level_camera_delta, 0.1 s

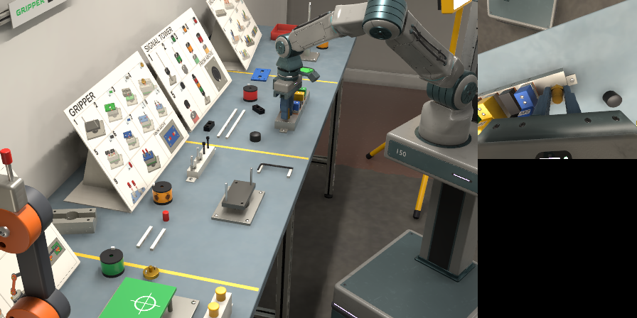R 149 851 1747, 0 100 0, -48 0 -88, 24. Base. Camera 899, 0 50 86, 100 0 0

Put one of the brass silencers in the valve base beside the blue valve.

R500502500500501500515 B500500500
